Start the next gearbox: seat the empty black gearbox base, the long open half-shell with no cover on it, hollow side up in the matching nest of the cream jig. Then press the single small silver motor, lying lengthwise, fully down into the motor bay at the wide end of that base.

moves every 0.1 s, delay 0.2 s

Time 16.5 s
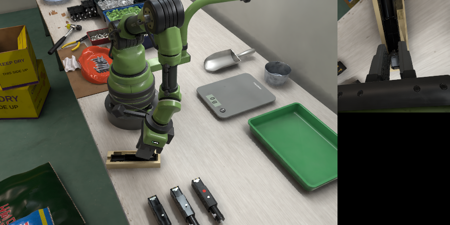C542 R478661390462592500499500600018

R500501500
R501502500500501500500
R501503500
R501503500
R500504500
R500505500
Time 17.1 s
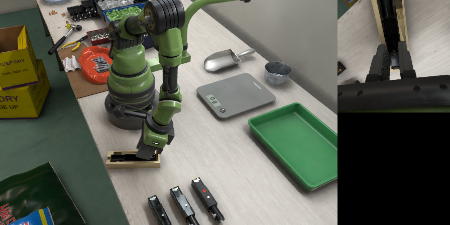C542 R478662390462592500499500600018

R500506500
R500506500
hold
R500503500
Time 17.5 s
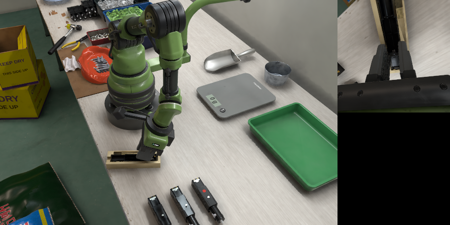C542 R478664389462592500500500600018

hold
hold
hold
R500501500500500500514
R500501500500500500511
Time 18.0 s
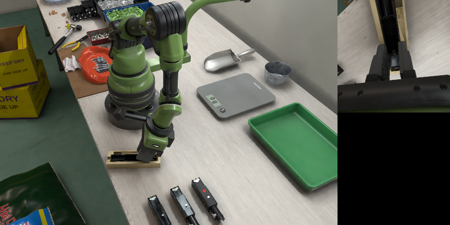C542 R478664389462592500499500600018

hold
hold
hold
hold
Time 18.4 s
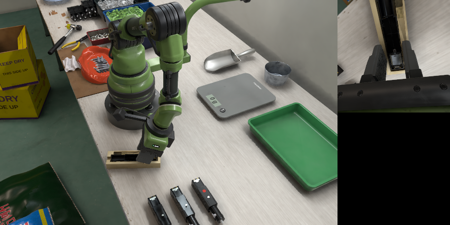C542 R478664389462592500499500600029

R500497501
R500493501
R500490500
R500489500
R500492500
hold
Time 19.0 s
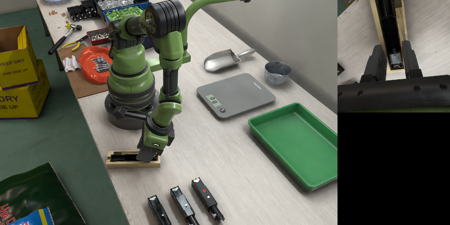C542 R478662390462592500499500600029

hold
R500499500500501500471
hold
hold
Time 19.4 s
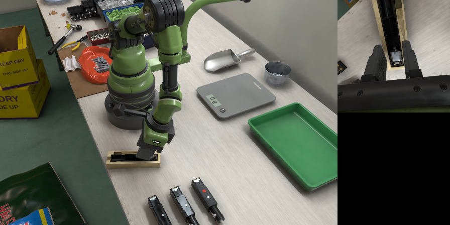C542 R478661390462592500499500600029

hold
R500501500
R500502500
R500505500
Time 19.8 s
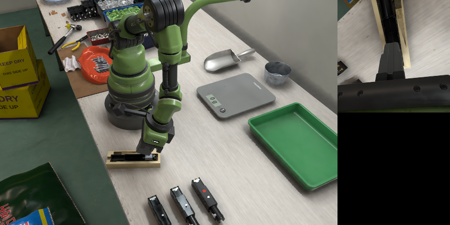C542 R478661390462592500500500600000

R500507500
R500509500
R500508500
R500506500
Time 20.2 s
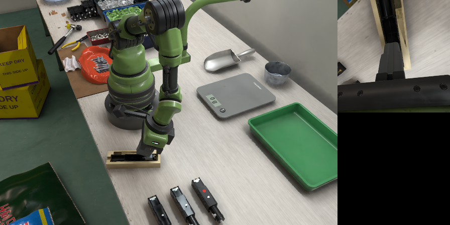C542 R478663390462592500500500600000

hold
hold
hold
R500500500
R500497500
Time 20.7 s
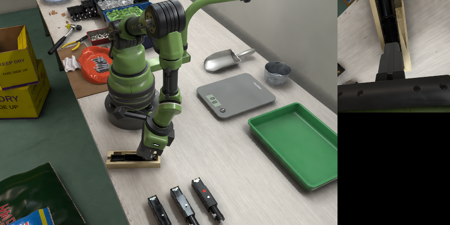C542 R478663390462593500500500600000

R500491500
R500483501500500500540
R499474502500499500540
R499468505500499500540
R497461509500500501540
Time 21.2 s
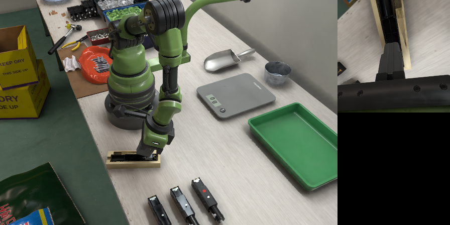C542 R478660390462593500500500600017

R497457513500500500534
R496457516
R496460516501500500500
R496468514
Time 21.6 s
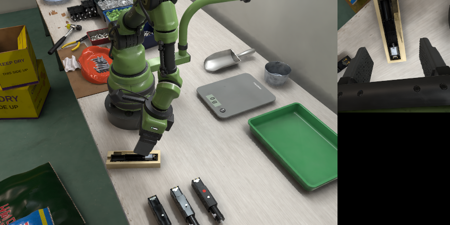C542 R478648392462593499500501600080

R497477510
R498487506
hold
hold
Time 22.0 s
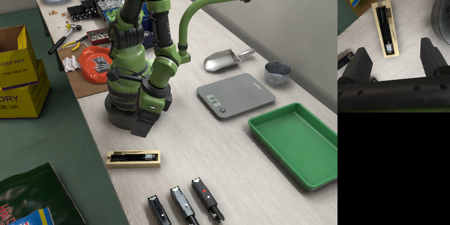C542 R477638396462593500500500600080

R500499501
hold
hold
hold
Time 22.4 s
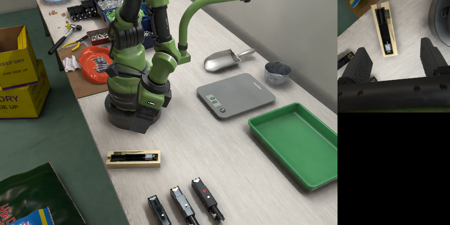C542 R477637397462593500500500600080

hold
hold
hold
hold
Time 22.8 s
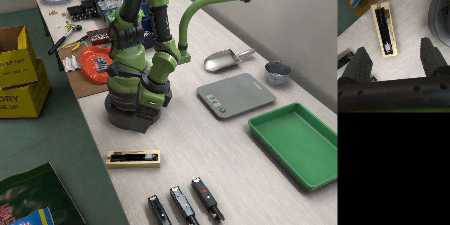C542 R477637397462592500500500600080

hold
hold
hold
hold
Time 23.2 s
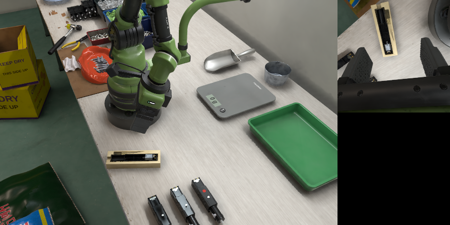C542 R477637397462592500500500600080

done
